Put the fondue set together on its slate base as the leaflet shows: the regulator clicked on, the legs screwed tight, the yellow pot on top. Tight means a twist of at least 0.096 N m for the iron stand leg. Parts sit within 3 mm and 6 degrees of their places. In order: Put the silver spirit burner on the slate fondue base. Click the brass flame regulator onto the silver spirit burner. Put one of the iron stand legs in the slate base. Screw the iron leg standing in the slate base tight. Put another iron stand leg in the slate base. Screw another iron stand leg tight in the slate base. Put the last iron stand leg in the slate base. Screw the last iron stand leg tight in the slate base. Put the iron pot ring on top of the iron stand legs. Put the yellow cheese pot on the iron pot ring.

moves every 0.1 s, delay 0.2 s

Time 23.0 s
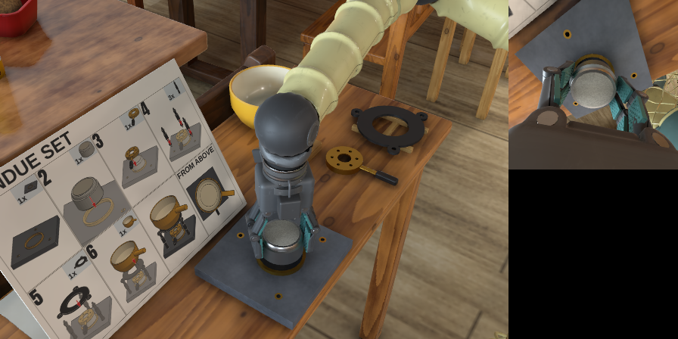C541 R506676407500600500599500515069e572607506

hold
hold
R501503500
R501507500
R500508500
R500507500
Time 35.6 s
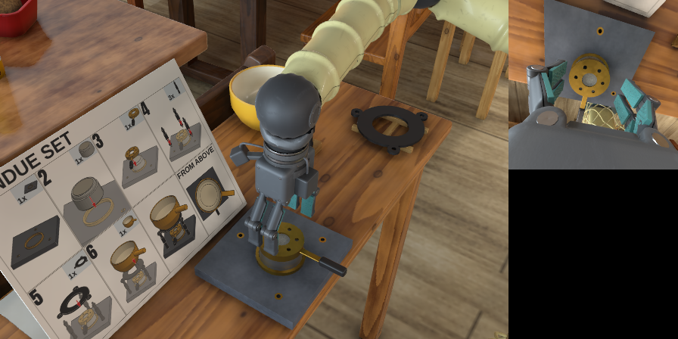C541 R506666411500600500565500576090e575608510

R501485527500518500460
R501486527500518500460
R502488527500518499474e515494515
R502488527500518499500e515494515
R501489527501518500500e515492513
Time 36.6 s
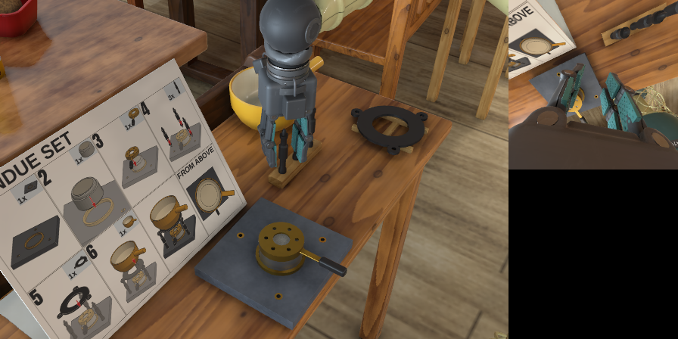C541 R508652442500600500598500518040e593598527

R501492527500518500500
R501493526501518500500
R501494524501516500500
R501497520500513500500
R501503514500509499500
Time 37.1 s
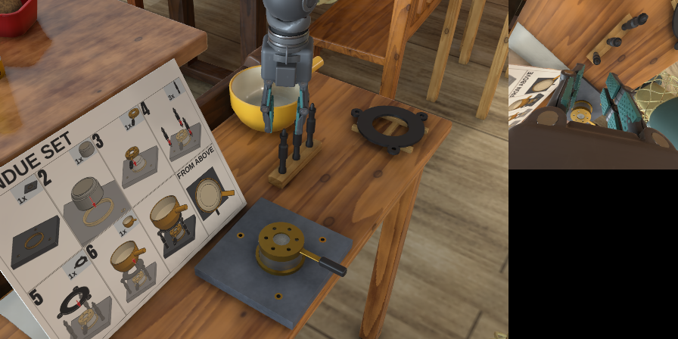C541 R509648455499600500599501487040e600595531

R500507507500505499500
R500508502
R500506500
R500503500
hold
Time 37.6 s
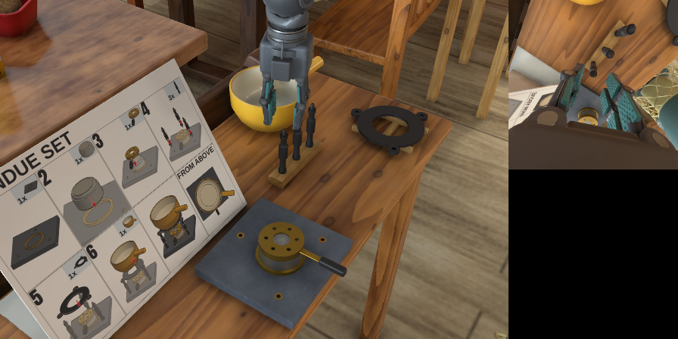C541 R509651460500600500597500475040e603595534

hold
R500510500
R501521500
R500528500
R500530499
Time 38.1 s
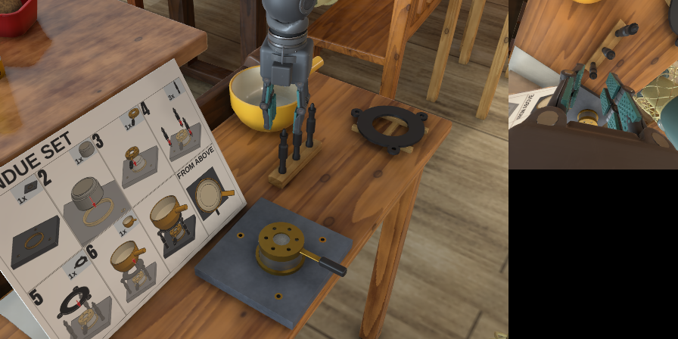C541 R509654460500600500597500475040e603596535

R500529499e496515504
R500525500e497514504
R500518500e498510503
R501512500
R501506499
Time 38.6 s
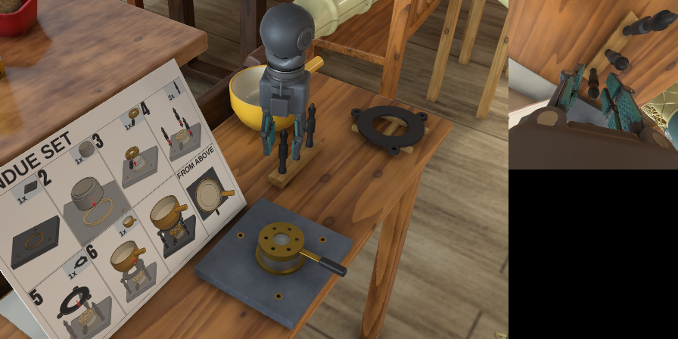C541 R509670460500600500597499475040e601604537

hold
hold
R500499500500500500460
hold
hold
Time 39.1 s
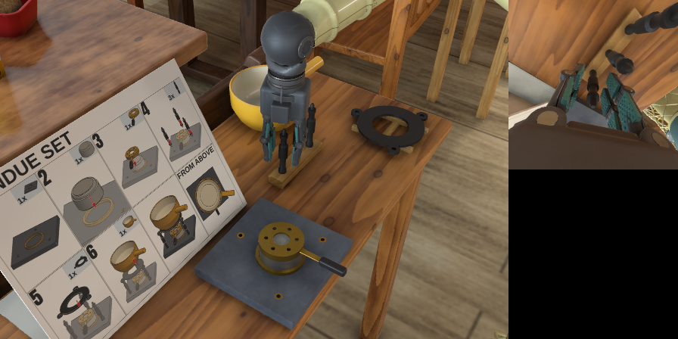C541 R509672460500600500597500475039e601605537

hold
hold
hold
R500492500
R499483500
R500475499
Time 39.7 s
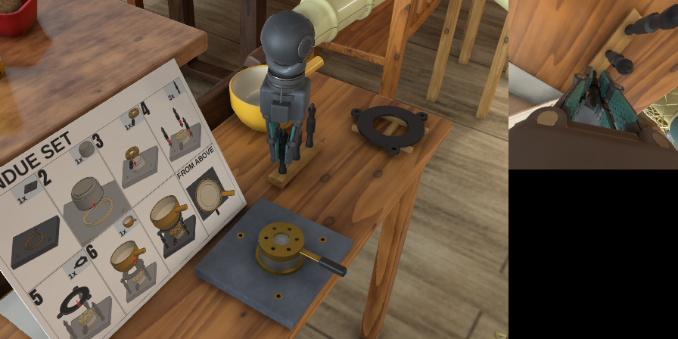C541 R509671460500600500597500475014e601605537

R500473499
R500477500
R500484500
R500492500
hold
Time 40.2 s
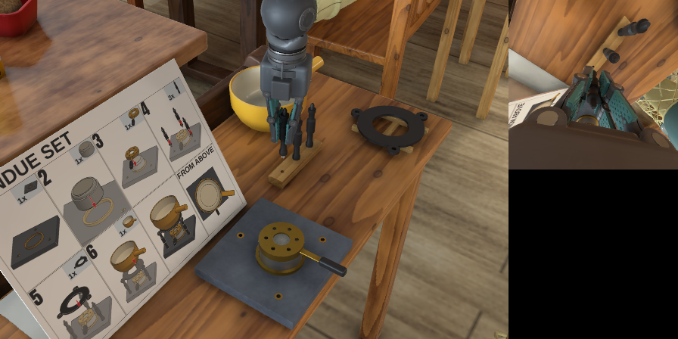C541 R509659460500600500597500475014e603599535

hold
R499498488500496500500
R498496473500491501500
R498493458501486500500
R498492449501483500500e474498475
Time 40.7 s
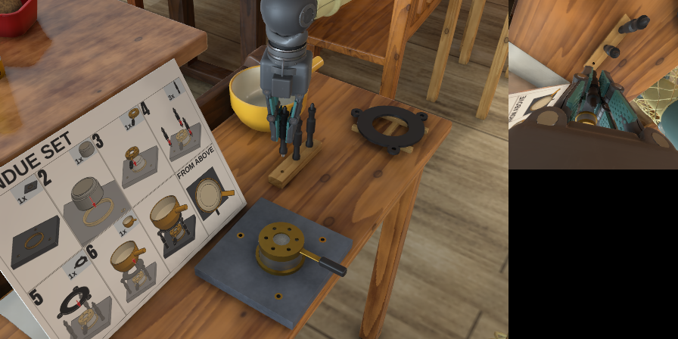C541 R509657455500600500598500482014e600598533

R497492445500482500500
R497493446499482500500
R497492446499481500500
R497493445500481500500
R497496444500481500500
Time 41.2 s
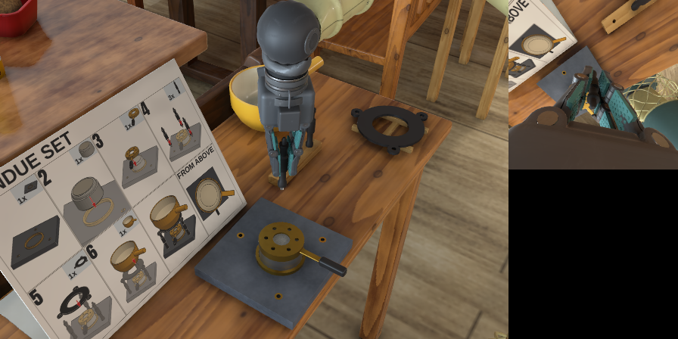C541 R507653429500600500599500512014e588597520

R496499444499481501500
R496504446499482501500
R497509449500483500500
R498518457500485500500
R498524467499489500500
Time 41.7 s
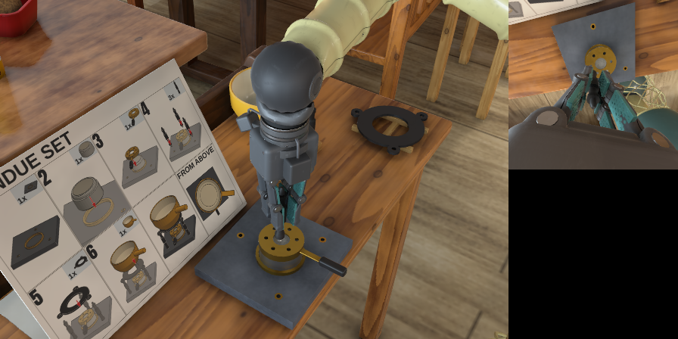C541 R504654396500600500587499550014e570597496

R499526482499494501500
R500524493500497501500
R501516499
R500508501
R500503501
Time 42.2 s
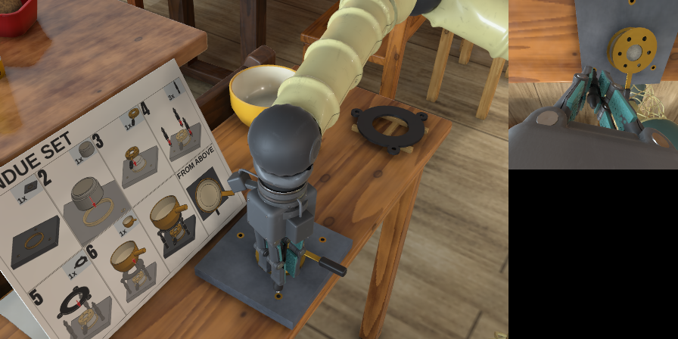C541 R504666386500600500580500560014e565604489

hold
hold
R501502501
R502505501
R501506501
R500506500
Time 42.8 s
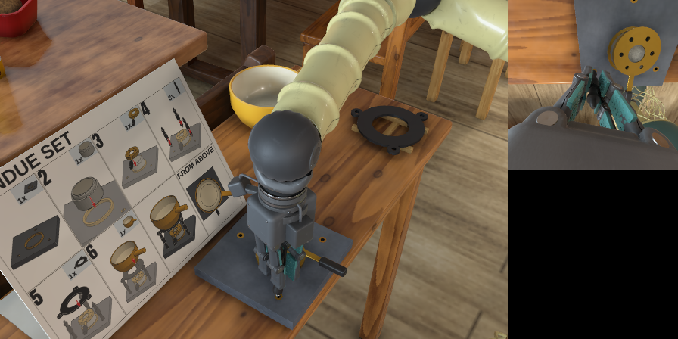C541 R504668386500600500580500559014e564604490

R500506499
R501505499
R500503500
hold
hold
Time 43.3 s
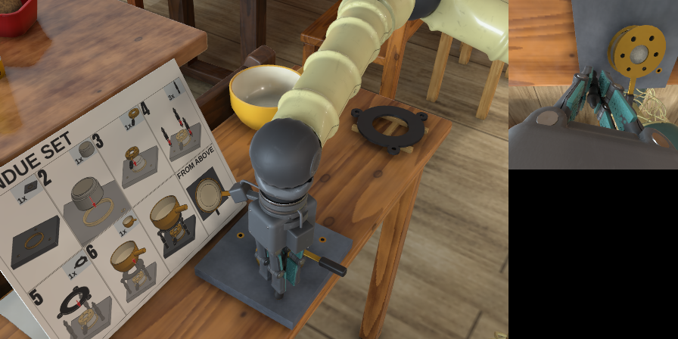C541 R504670386500600500580500559014e564606490

R500503500500522500500
R500503500500543500500
R500503499500551500500
R500503499500553500500
R501503499500553500500
R500503499500553500500
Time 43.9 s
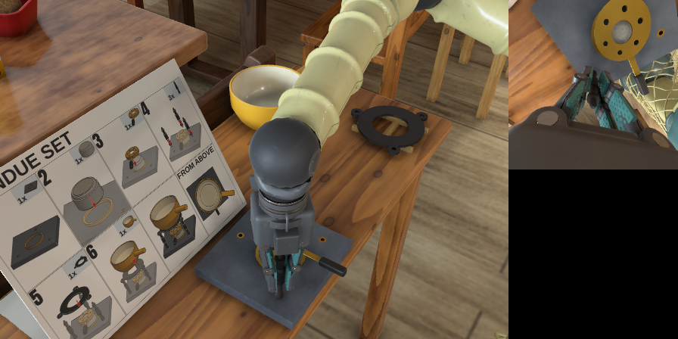C541 R504671386500600500600500491014e566599488

R500503499500553500500
R500503499500554500500
R500503500501554500500
R501503500501553500500
R501503500500553500500
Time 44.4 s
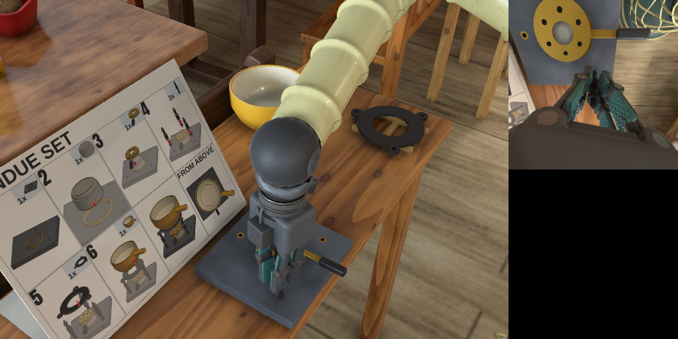C541 R505671386500600499554500416014e569589485

R501503500500554500500
R501503500501554500500
R501503500501553499500
R501503500501553499500
R501502500501553500500
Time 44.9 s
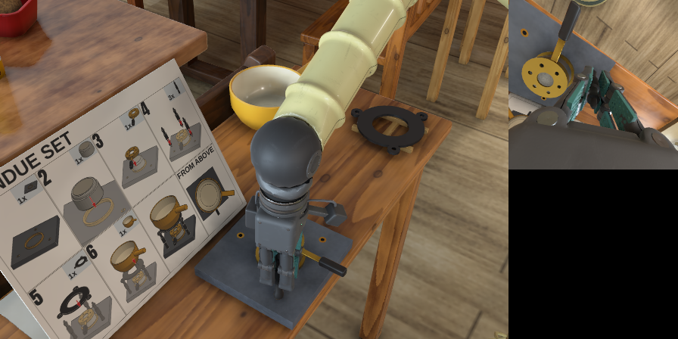C541 R505671386500600499457499410014e574576477

R501503500501553500500
R500503500501554499500
R501503500501554499500
R501503500501551500514
R501503500501533500512
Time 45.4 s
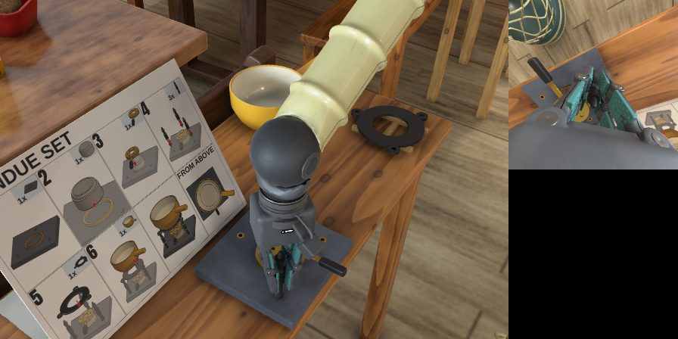C541 R504671386500600499401500488014e580563465

R500502500501512500500
hold
R500499501500498500500
R500499500500479500500
R500500500500457500500
